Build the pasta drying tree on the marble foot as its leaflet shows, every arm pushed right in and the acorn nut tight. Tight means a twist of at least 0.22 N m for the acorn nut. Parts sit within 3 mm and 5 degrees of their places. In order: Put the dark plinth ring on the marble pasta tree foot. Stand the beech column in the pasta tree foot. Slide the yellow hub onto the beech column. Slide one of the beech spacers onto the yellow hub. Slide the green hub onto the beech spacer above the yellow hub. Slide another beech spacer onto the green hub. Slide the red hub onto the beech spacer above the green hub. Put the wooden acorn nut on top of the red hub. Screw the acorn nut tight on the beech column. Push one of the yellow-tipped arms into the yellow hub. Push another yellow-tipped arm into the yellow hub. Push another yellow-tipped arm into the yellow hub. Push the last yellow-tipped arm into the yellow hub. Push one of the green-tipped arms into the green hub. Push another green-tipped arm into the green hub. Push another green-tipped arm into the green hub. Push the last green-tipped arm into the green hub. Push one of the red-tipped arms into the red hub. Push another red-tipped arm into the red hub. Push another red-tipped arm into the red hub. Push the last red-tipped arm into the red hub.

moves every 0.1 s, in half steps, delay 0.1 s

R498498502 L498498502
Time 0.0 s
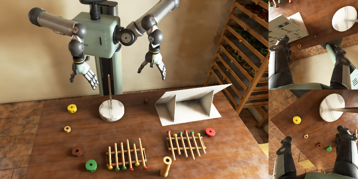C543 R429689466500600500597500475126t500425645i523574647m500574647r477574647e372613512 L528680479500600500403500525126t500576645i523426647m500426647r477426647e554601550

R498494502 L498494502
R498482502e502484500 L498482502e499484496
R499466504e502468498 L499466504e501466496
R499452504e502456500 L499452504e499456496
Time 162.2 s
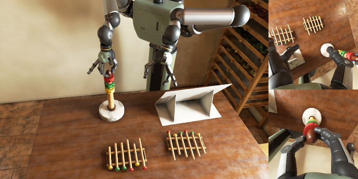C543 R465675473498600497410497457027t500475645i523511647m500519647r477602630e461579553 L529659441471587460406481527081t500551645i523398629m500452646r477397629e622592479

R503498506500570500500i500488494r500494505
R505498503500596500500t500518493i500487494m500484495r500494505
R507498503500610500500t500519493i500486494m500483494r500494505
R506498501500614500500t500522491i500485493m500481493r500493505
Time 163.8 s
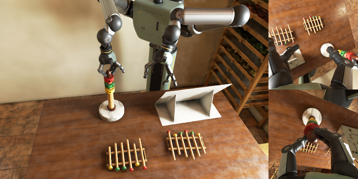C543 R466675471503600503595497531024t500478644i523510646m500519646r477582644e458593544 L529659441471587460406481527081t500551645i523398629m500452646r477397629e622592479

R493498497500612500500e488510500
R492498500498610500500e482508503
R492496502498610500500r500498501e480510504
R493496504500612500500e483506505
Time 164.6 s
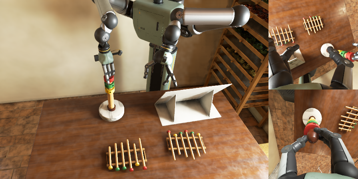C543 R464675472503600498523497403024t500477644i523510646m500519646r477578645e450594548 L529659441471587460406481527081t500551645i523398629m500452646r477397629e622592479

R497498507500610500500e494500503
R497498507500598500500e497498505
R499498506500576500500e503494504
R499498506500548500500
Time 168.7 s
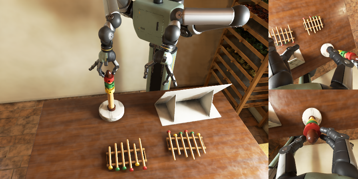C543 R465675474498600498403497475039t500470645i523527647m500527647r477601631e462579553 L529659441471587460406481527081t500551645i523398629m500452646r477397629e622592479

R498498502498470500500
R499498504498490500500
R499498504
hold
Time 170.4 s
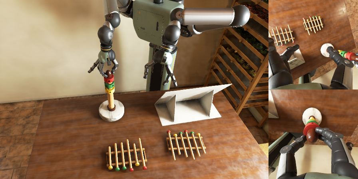C543 R465675474498600497405497469030t500473645i523514647m500521646r477600631e462579553 L529659441471587460406481527081t500551645i523398629m500452646r477397629e622592479

Rt500508498i500495498m500494499r500501499
R501498504500510500500t500512496i500492496m500492497r500497503
R503498504500538500500m500492498r500493505
R505498503498568500500t500513496i500491496m500491497r500492506
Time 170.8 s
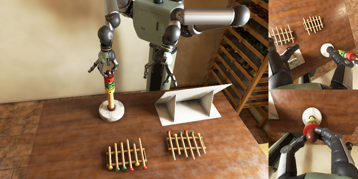C543 R465675474498600498403497476026t500476644i523512646m500519646r477599633e461579553 L529659441471587460406481527081t500551645i523398629m500452646r477397629e622592479

R505496503500592500500t500514496i500490496m500489497r500494505
R507496503500606500500t500516494i500488495m500487495r500493504
R506496501500612500500t500518493i500487494m500485495r500493504
R506496499500614500500t500520492i500485493m500483494
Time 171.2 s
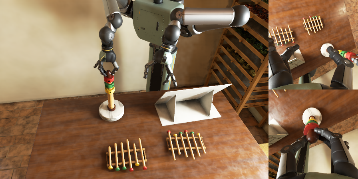C543 R466676474497600500411497545025t500477644i523512646m500519646r477589639e459584550 L529659441471587460406481527081t500551645i523398629m500452646r477397629e622592479

R506496497500612500500t500521492i500484493m500482494r500493504
R503496495500612500500m500482493r500493504
R501498496500612500500e506526480
R501498496500612500500e511514486
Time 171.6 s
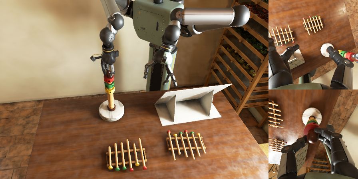C543 R467676473498600503474497596024t500478644i523512646m500519646r477582644e458590546 L529659441471587460406481527081t500551645i523398629m500452646r477397629e622592479

R499498496500612502500e514508489
R497498494500612502500e510514488
R497498494500612500500e504512491
R495496497498612500500e499506496
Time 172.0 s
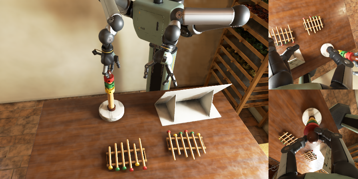C543 R467676471500600504554496584024t500478644i523512646m500520646r477580645e459592544 L529659441471587460406481527081t500551645i523398629m500452646r477397629e622592479

R493496497498612500500e498504498
R491496498500614500500e496504501
R492496500500612500500e490508500
R492496500500610500500e486508503
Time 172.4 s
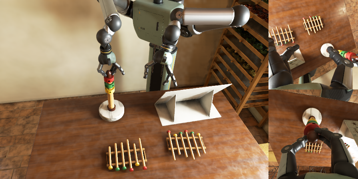C543 R466676471503600503599496515024t500478644i523512646m500519646r477580645e457593545 L529659441471587460406481527081t500551645i523398629m500452646r477397629e622592479

R490496502498610500500e484506503
R493496504498608500500e484504503
R493496505500608500500e485504505
R493496505500606500500e489500506
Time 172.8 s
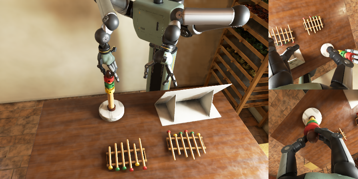C543 R465676471504600500578497438024t500478644i523512646m500519646r477580645e453594546 L529659441471587460406481527081t500551645i523398629m500452646r477397629e622592479

R493496507500606500500e489500506
R493496507500608500500e491498508
R496496509500608500500e493498505
R498496509500606502500e496500503
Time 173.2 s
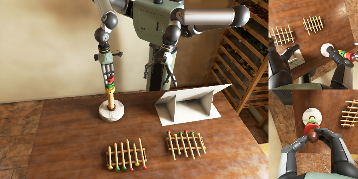C543 R464676472503600498510497401024t500478644i523512646m500519646r477580645e450593548 L529659441471587460406481527081t500551645i523398629m500452646r477397629e622592479

R498496509500592500500e498498502
R497496507498570500500e502494502
R497496505498542500500
R497496505500518500500
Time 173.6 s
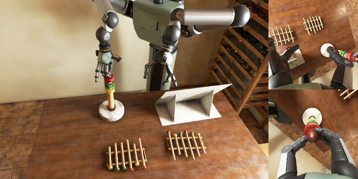C543 R464676473500600496451497413024t500478644i523512646m500519646r477580645e449592549 L529659441471587460406481527081t500551645i523398629m500452646r477397629e622592479

hold
Ri500485493m500481492r500499500
Rt500519492i500486494m500482493
R496496503498498500500t500509497i500493497m500491497
R496496503498496500500t500499500i500499500m500500501r500501500
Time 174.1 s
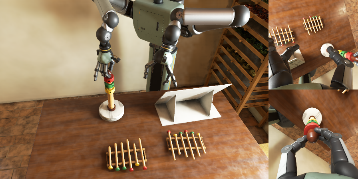C543 R464676473501600497447497415024t500477644i523512646m500519646r477579645e449593549 L529659441471587460406481527081t500551645i523398629m500452646r477397629e622592479

Ri500501500m500501500
R497498505500494500500i500501500m500501500
R499498504t500501500i500501500m500501500
R499498504500496500500t500500499i500501500m500502500
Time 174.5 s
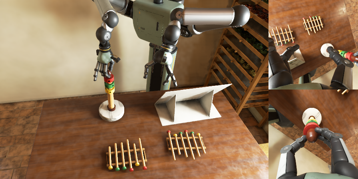C543 R464676473501600496450497413028t500475645i523514646m500520646r477580645e449592549 L529659441471587460406481527081t500551645i523398629m500452646r477397629e622592479

R498498502500474500500t500496500i500506500m500505500r500503498
R498500500500440500500t500493500i500512499m500507500r500512493
R500500498500414500500t500492500i500516499m500505500r500514492e522484498
R502498498498396500500t500496500i500510500m500503500r500513491
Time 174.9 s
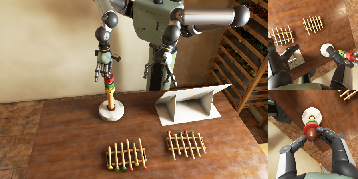C543 R463676473502600497478497403037t500471645i523521646m500525646r477586641e451590549 L529659441471587460406481527081t500551645i523398629m500452646r477397629e622592479

R502496498498388500500t500499500i500504500r500510492
R502498498500388500500t500502500m500501500r500505496
R504498497500388500500t500503500r500505496e540482494
R506498497500386500500
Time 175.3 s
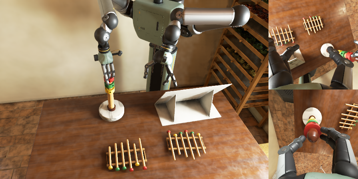C543 R464676471504600499557497418041t500469645i523528646m500527646r477595636e458586549 L529659441471587460406481527081t500551645i523398629m500452646r477397629e622592479

R504498501498386500500r500504497
R506498501498386500500r500504497e521500492
R505498503500386500500r500504497e514510487
R507500505500386500500r500504497e509516484
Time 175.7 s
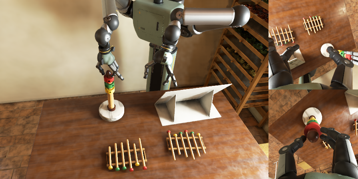C543 R465675470503600502599497489039t500471645i523528646m500527646r477599632e463584548 L529659441471587460406481527081t500551645i523398629m500452646r477397629e622592479

R507498505500386500500e506514487
R505498507500386500500e504514487
R505498507500384500500e506508491
R504500509500386500500r500502498e506504497
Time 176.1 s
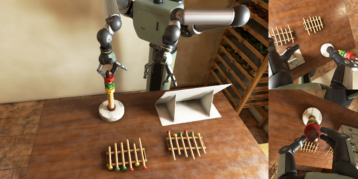C543 R466676471501600504574497567039t500471645i523528646m500527646r477601631e463586547 L529659441471587460406481527081t500551645i523398629m500452646r477397629e622592479

R502498510500386500500e504498501
R500498512500386500500e503496504
R500498512500386500500e501494506
R500500510498386500500e499494506
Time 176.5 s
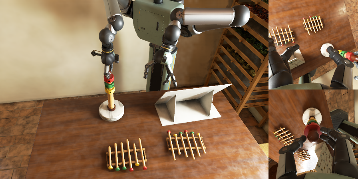C543 R467676472498600503498497600039t500471645i523528646m500527646r477601631e463584548 L529659441471587460406481527081t500551645i523398629m500452646r477397629e622592479

R498498509498386500500e495494507
R496498509500386500500e495494507
R493498507500388500500e493494505
R493500507500386500500e493494507
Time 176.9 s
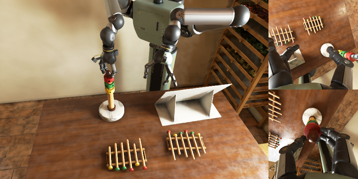C543 R466676474496600500423497564039t500471645i523528646m500527646r477601631e461582550 L529659441471587460406481527081t500551645i523398629m500452646r477397629e622592479

R493498505500386500500e502490510
R493498504500386500500
R494496503500402500500
R496498503500430500500
